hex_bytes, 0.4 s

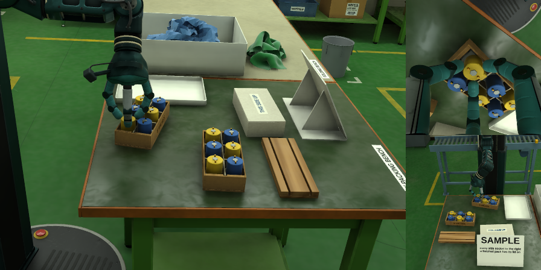R -139 523 996, 0 100 0, -11 0 99, 34, tips 0 -25 152, 22 13 152, -22 12 151. Base. Camera 586, 3 49 87, 100 -7 0

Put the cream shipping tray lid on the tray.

7A182365D8017FC7C7B548007CB80E82C81780D7C681880E800800800
